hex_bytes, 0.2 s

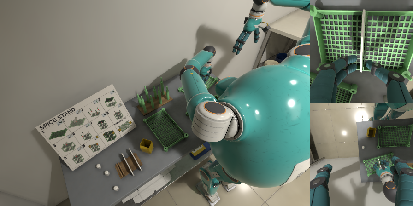R 415 544 812, -1 100 0, -85 0 -52, 126, tips 0 -75 146, 12 74 147, -12 74 147. L 226 834 856, -7 99 -7, 71 10 70, 19, tips 0 18 146, 12 -17 147, -12 -17 147. Base. Camera 883, -9 76 65, 99 12 0

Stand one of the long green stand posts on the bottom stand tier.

80080080080080080000080080080080080080080080080085D7BB6428007FE7ACC068008268008007D98008007DA800800800800
